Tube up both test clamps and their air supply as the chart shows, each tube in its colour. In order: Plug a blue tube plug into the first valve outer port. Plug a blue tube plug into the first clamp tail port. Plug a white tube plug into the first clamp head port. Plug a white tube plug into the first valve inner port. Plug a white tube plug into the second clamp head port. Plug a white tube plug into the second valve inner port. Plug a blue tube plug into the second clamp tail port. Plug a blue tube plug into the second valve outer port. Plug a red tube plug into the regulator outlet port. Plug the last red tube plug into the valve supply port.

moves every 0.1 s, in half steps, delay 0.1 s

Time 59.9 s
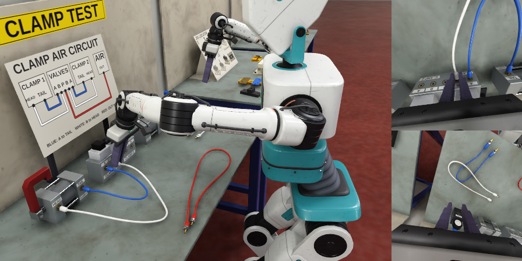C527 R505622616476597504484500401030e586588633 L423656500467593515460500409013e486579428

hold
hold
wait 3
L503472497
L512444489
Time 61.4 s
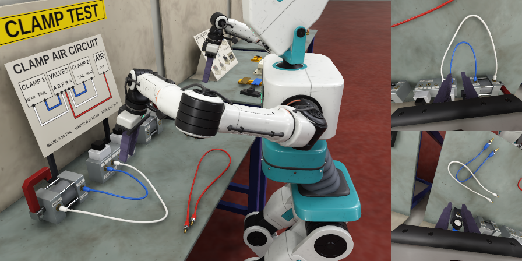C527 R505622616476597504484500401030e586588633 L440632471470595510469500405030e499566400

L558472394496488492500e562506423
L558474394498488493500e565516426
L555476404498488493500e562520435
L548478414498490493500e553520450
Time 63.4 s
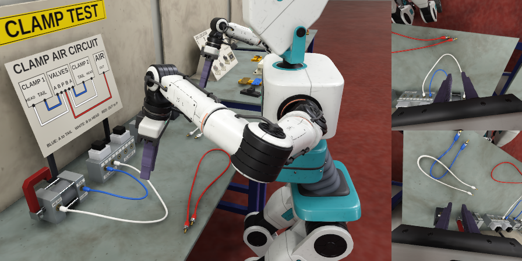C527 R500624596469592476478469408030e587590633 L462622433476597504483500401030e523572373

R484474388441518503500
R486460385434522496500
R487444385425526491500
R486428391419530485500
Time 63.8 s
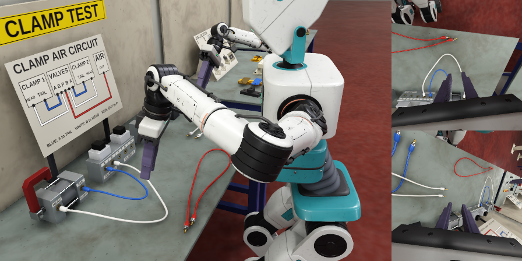C527 R497617572464574443465433435030e589591633 L462622433476597504483500401030e523572373

R483414405414534480500
R478402422408536472500
R472396447405538462500
R462396474401540455500
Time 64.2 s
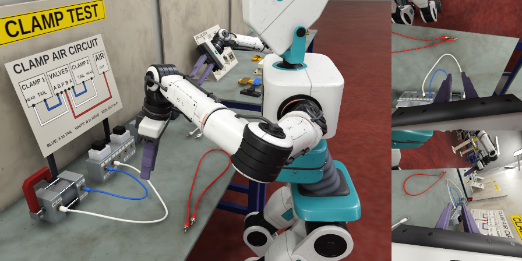C527 R492595552454529416437422507030e592594633 L462622433476597504483500401030e523572373

R453404502397542447500
R444420531395544440500e522502496 Le499500502
R437444556394544436500e521498498
R430476579390546428500e521498498
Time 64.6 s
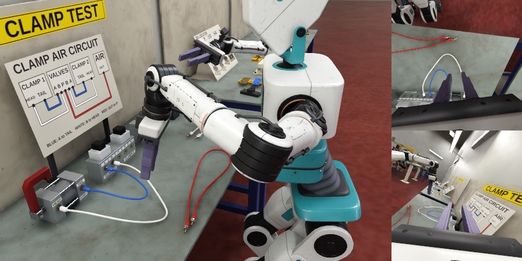C527 R483579554436496424427473563030e595595632 L462622433476597504483500401030e523572373

R434504592395546428500e518498497
R442530593400544429500
R450542587408542434500
R459550573415538438500
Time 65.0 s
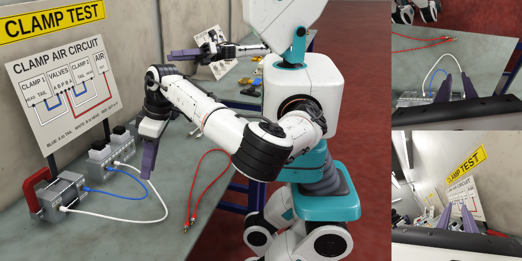C527 R469582574410492457462563568030e598594631 L462622433476597504483500401030e523572373

R471554554420534442500
R482554536425532445500
R495562517431528445500
R508570502436526444500
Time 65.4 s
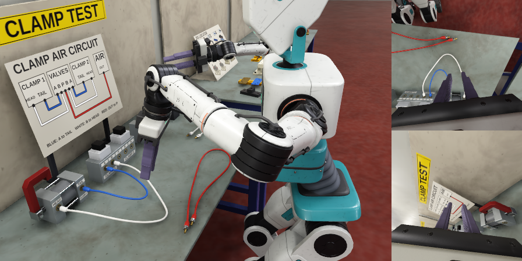C527 R463594584403516479511597521030e595593632 L462622433476597504483500401030e523572373

R522576490441524442500
R536576478447520442500
R548574467451518443500
R559568460456516445500e479504502
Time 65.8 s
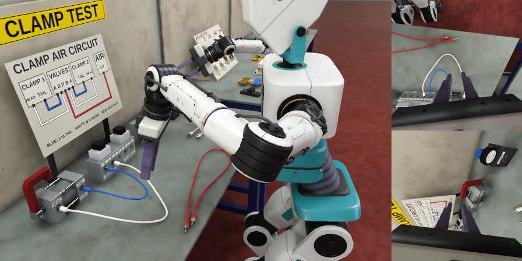C527 R469610581414548481551582476030e590592633 L462622433476597504483500401030e523572373

R566560456462512446500e478504504
R571552455468508448500e480502502
R574542456472506449500e482500503
R576532459477506453500e479518502 Le498500499
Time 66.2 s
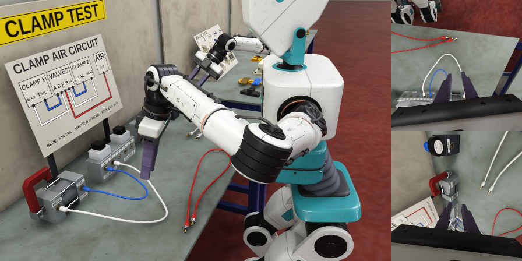C527 R484622571437572472574546452030e586593633 L462622433476597504483500401030e523572373

R572524464481504459500e480518498
R576526463482502457500e482518498
R568518469484502464500e486512498
R553508477489500474500e490508499
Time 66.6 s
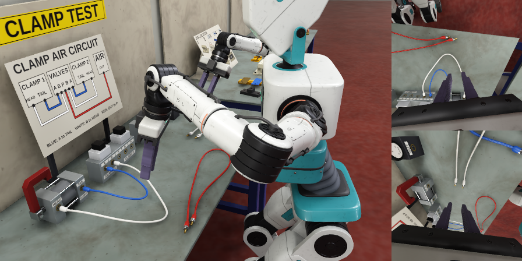C527 R499628564459583463582516445030e583595633 L462622433476597504483500401030e523572373

R541504483494498479500e490506499
R528502490497498484500e490506499
R519502493497500489500e492506500
R509500497497500495500e498504499
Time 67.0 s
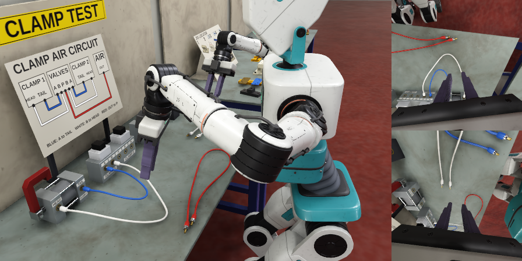C527 R507628561471586459583501445030e581596633 L462622433476597504483500401030e523572373

hold
R500500500
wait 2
R482520509
R461542517
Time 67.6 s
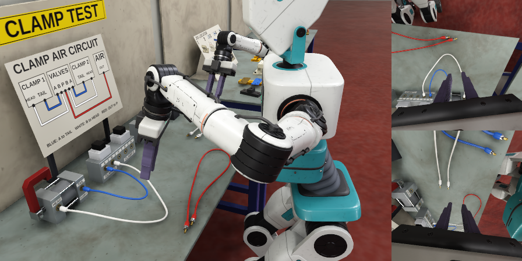C527 R508628561472586458583500445030e581597633 L462622433476597504483500401030e523572373

R442562526503500499500
R429574532
R427584534502502501500
R432584531
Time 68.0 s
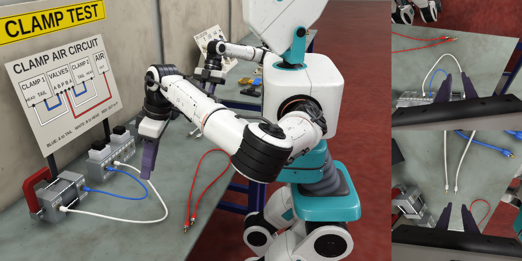C527 R497641566473587459584500445030e575603633 L462622433476597504483500401030e523572373

R456568520502502501500
R482548509
R497524503
hold
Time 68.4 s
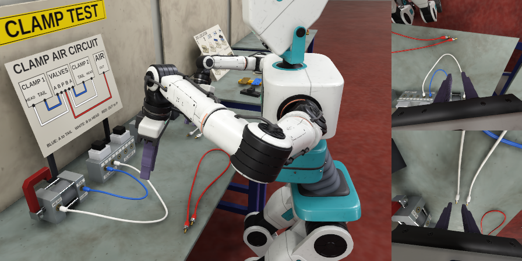C527 R487656570473587459583499445030e571610631 L462622433476597504483500401030e523572373

hold
hold
R500510500
R498522499
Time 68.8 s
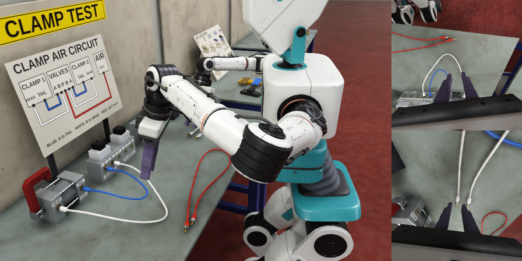C527 R487657570473587460583500444030e571610631 L462622433476597504483500401030e523572373

R498534499
R498540499
R501534498
R501520498
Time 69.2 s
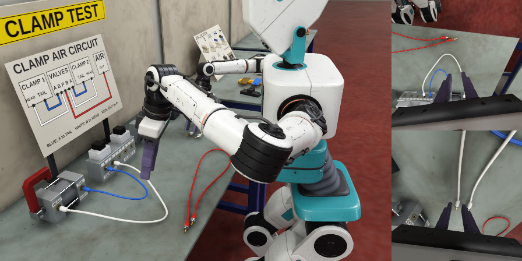C527 R487663570473587460583500444030e572611631 L462622433476597504483500401030e523572373

hold
R500502500
hold
hold
R500502500500500500470
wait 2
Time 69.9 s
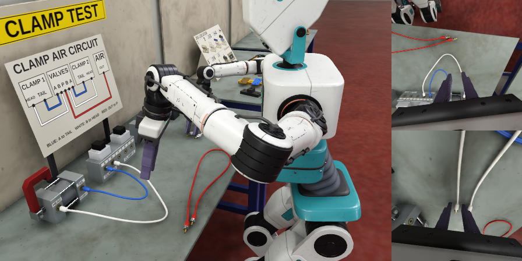C527 R487666570473587459583500444030e572612631 L462622433476597504483500401030e523572373

hold
hold
hold
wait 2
R498478499
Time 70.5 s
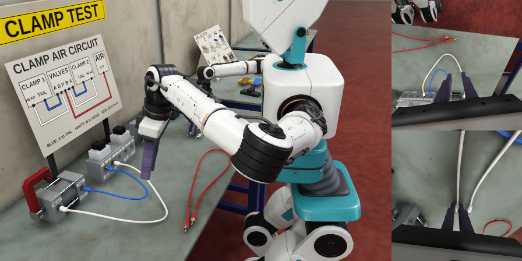C527 R487666570473587459583500444013e572612631 L462622433476597504483500401030e523572373

R498450499500502500500
R498420499503506499500
R496408499503514499500e482476503
R490426497503534497500
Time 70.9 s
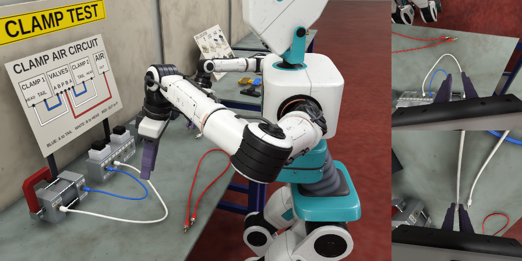C527 R486656570472588461582500442013e571610631 L462622433476597504483500401030e523572373

R487456494504554495500
R483480495504562495500
R482492497502566494500
R479498500502566494500
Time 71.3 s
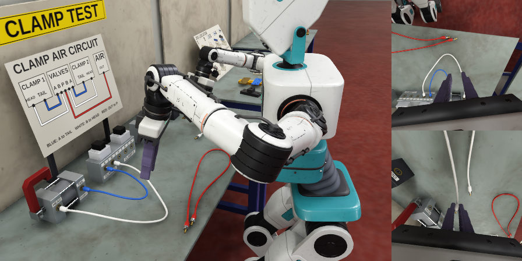C527 R484645569463590475557500418013e564608630 L462622433476597504483500401030e523572373

R476502503502566494500
R475502507502566494500
R474504511502566494500
R469508511500566494500
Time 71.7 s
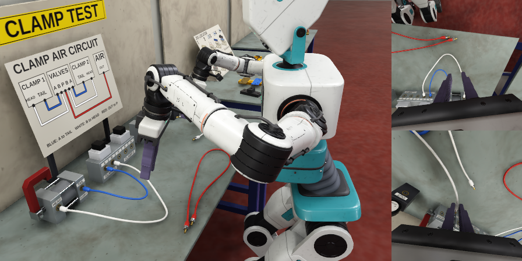C527 R479645569460591496511500401013e551611625 L462622433476597504483500401030e523572373

R465514512499564496500e442498470
R459528517499550497500e462492480
R456538520499532497500e476500484
R464540516498516499500
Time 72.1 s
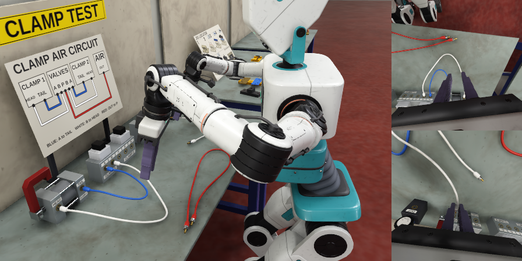C527 R471648572465593513466501406013e539611619 L462622433476597504483500401030e523572373

R474530511
R487516507
hold
R500500500
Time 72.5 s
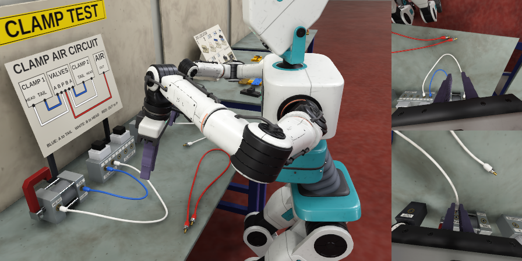C527 R465655575467593515459500409013e538613617 L462622433476597504483500401030e523572373

hold
hold
hold
R490502499
R479504500
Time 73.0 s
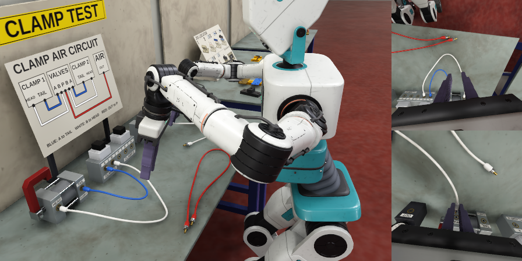C527 R465655575466593515460500408013e538613617 L462622433476597504483500401030e523572373

R478502504
R484500505
R488498505
R489500503
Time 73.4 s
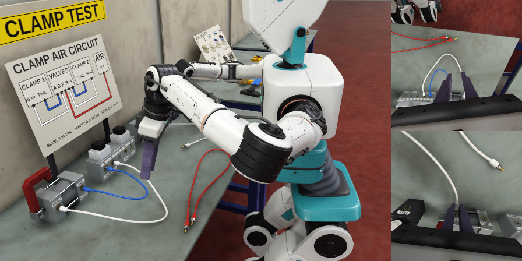C527 R461655576467593515460500408013e536613616 L462622433476597504483500401030e523572373

R488500505
R487500507
R482500509
R481502509
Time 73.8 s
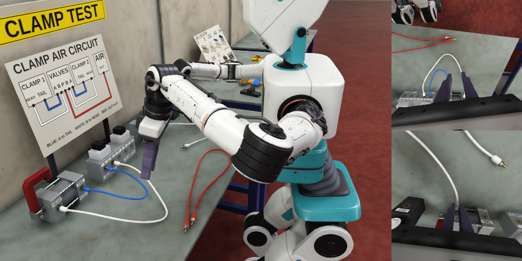C527 R459655576467593515460500408013e535613615 L462622433476597504483500401030e523572373

R478502510
R476502511
R478500510
hold
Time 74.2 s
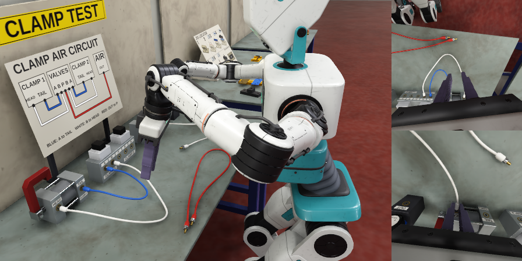C527 R457655577469594514460500408013e534613614 L462622433476597504483500401030e523572373

hold
R495500503
R504500499
R507500498
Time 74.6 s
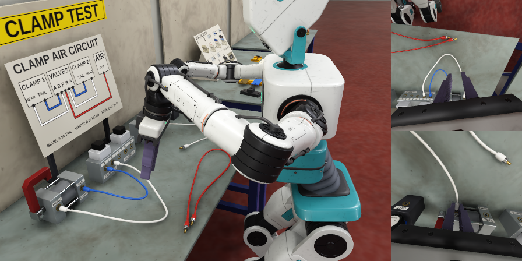C527 R457655577468593514460500409013e534613614 L462622433476597504483500401030e523572373

hold
R505500497
hold
R505500497501500498517
R503500499
hold
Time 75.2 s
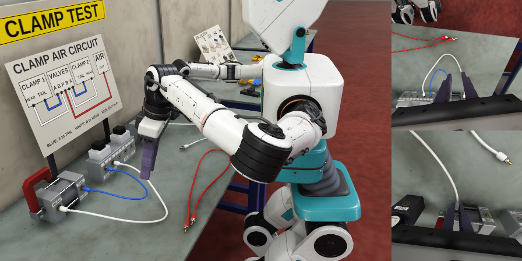C527 R457655577466593515460500408013e535613615 L462622433476597504483500401030e523572373

hold
hold
R500500500
hold
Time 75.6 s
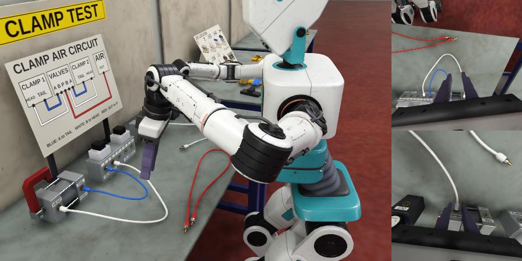C527 R457655577466593515460500408030e534613614 L462622433476597504483500401030e523572373

hold
hold
R509476497
R520452489500498500500
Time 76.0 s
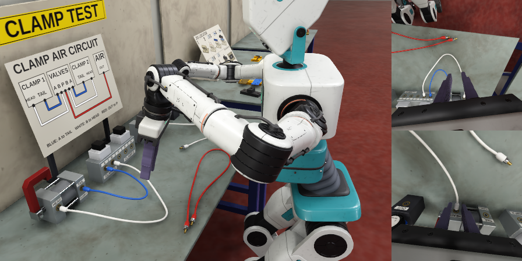C527 R458655577467593515460500408030e534613614 L462622433476597504483500401030e523572373

R532446470501480503500
R540458452501460504500
R543480442502444507500e528490523
R541500435501434509500
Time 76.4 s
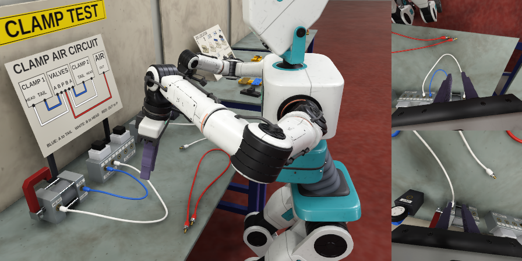C527 R465644569461592508479500402030e536610616 L462622433476597504483500401030e523572373

R540512433500432508500
R540518433498432508500
R540522433496432507500
R537522434496432507500
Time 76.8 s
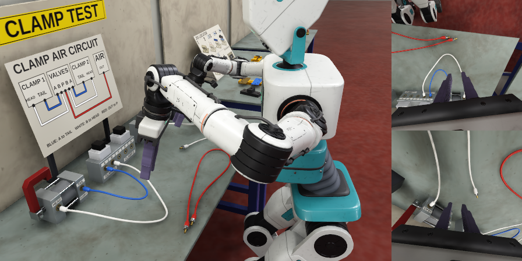C527 R474647555456589487530501405030e543611621 L462622433476597504483500401030e523572373

R534524439496436507500
R531526449496446505500
R520532469497466503500
R509532486497486501500
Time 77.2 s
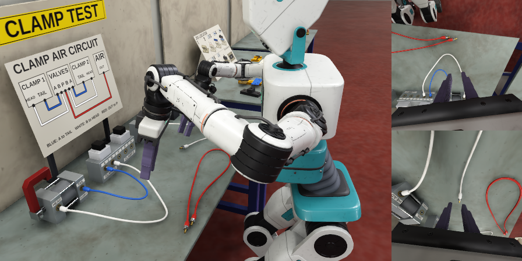C527 R481653543463587467567501426030e549614623 L462622433476597504483500401030e523572373

R501520496
hold
R500502500
hold
R500502500
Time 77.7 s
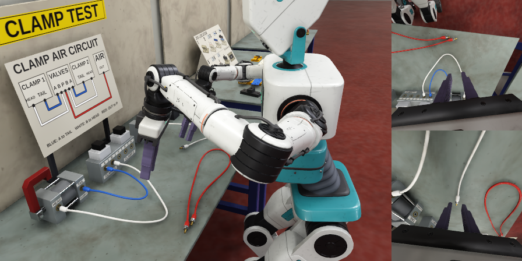C527 R481657542463586465570500428030e551616624 L462622433476597504483500401030e523572373

R500510500
R500522500
R498534499
R499540497
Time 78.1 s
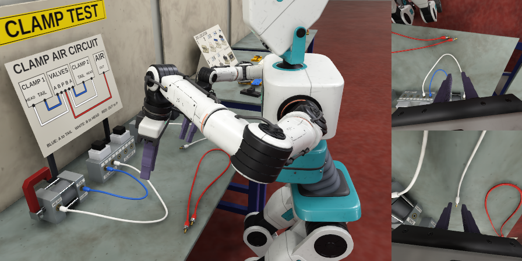C527 R481659542463586465570500428030e551617623 L462622433476597504483500401030e523572373

R499532497499500502500
R500520500
hold
hold
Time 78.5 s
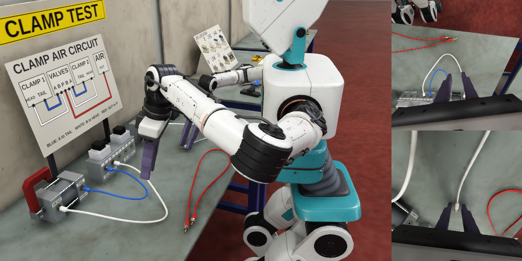C527 R481666542463586465570500428030e553620623 L462622433476597504483500401030e523572373

R500502500500500500470
hold
hold
hold
hold
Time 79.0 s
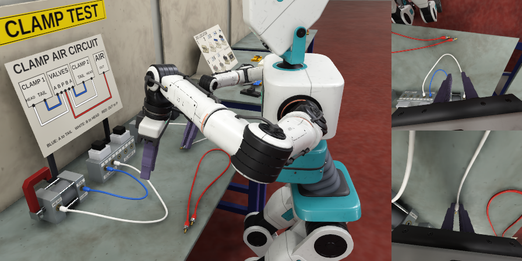C527 R482666541463586464570500428013e553620623 L462622433476597504483500401030e523572373

hold
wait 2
R497478501
R497448501
R495418494500502500500
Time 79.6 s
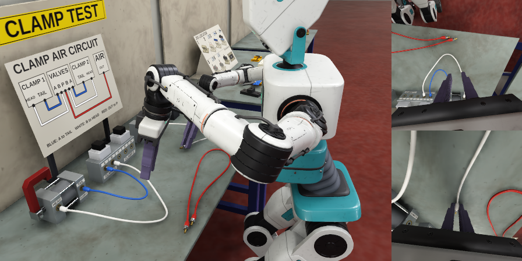C527 R481662542463586464569500428013e552618623 L462622433476597504483500401030e523572373

R488406486501508498500
R469422465501524496500e416474461
R450448445504538495500e389480434
R441474434504546493500e383486411
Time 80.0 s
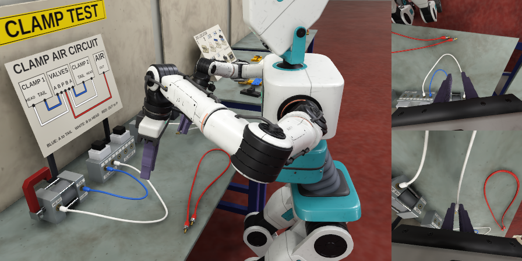C527 R478646538461586468563500422013e542614619 L462622434476597504483500401030e523572373

R437490432504550493500
R438496437504554495500
R439500441502558494500
R440504452500560494500
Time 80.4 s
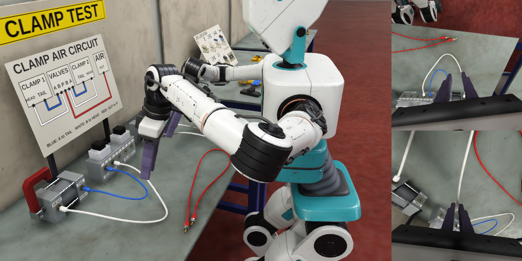C527 R465643524458590487530500405013e518611598 L462622433476597504483500401030e523572373

R443510461500562492500e453482402
R444514472500562494500e462462413
R443520480498560493500e474468423
R444532493497548495500e485490439
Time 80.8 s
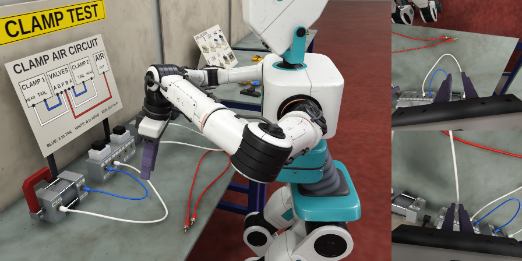C527 R452645515462592507484501401013e507605576 L462622433476597504483500401030e523572373

R444544504497532497500
R455542511
R469534511497504501500
R484520510
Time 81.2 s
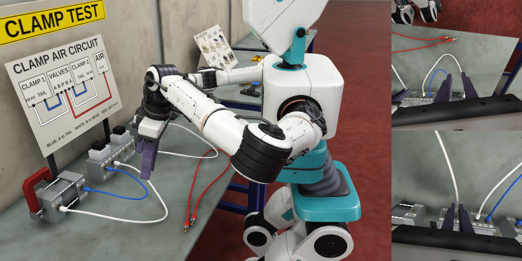C527 R441652514468594515460501409013e505604565 L462622433476597504483500401030e523572373

hold
hold
hold
R489502501
